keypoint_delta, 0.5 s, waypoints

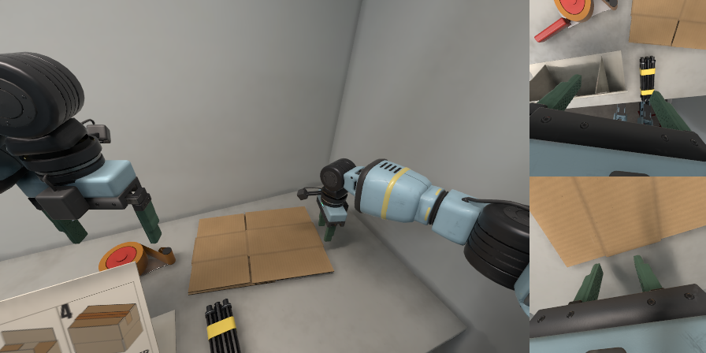R 188 500 435, -1 100 -1, -6 1 100, 51. L -233 255 214, 0 100 0, 100 0 0, 110. Base. Head 0 34. Camera 1363, 0 56 83, 100 0 0

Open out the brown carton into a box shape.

R514532519508500501495500500 L500500500 B500500500 E500500
